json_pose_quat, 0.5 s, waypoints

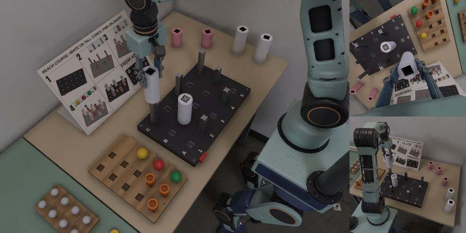R 494 142 290, 0 0 -100, 17 98 0, 50. Camera 84 574 929, 33 -46 -82, -80 -59 0
{"arm": {"position": [0.494, 0.142, 0.290], "rotation": [0.000, 0.087, 0.996, 0.000], "gripper": 0.050}}

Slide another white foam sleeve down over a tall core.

{"arm": {"position": [0.494, 0.143, 0.277], "rotation": [-0.001, 0.085, 0.996, 0.002], "gripper": 0.040}}
